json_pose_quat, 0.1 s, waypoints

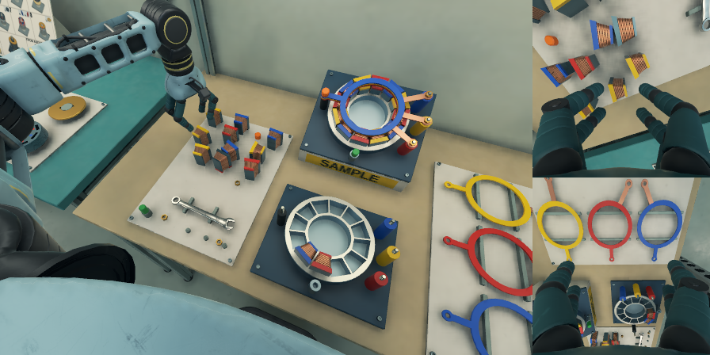R 414 -340 1131, 0 0 -100, -100 0 0, 112, tips 19 -66 131, 19 66 131, -19 66 131, -19 -66 131. L 491 370 1005, 0 0 -100, -90 43 0, 42, tips 19 29 131, 19 -29 131, -19 -29 131, -19 29 131. Base. Camera 119 27 1444, 51 21 -83, 38 -93 0
{"right": {"position": [0.414, -0.340, 1.131], "rotation": [0.000, 0.706, -0.709, -0.001], "gripper": 0.112, "thumb": [0.019, -0.066, 0.131], "index": [0.019, 0.066, 0.131], "middle": [-0.019, 0.066, 0.131], "ring": [-0.019, -0.066, 0.131]}, "left": {"position": [0.491, 0.370, 1.005], "rotation": [0.003, 0.535, -0.845, 0.000], "gripper": 0.042, "thumb": [0.019, 0.029, 0.131], "index": [0.019, -0.029, 0.131], "middle": [-0.019, -0.029, 0.131], "ring": [-0.019, 0.029, 0.131]}, "base": [0.000, 0.000, 0.000]}

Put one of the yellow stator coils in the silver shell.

{"left": {"position": [0.507, 0.399, 0.986], "rotation": [-0.001, 0.616, -0.788, 0.002], "middle": [-0.019, -0.028, 0.131], "ring": [-0.019, 0.028, 0.131]}, "base": [0.000, 0.000, 0.001]}
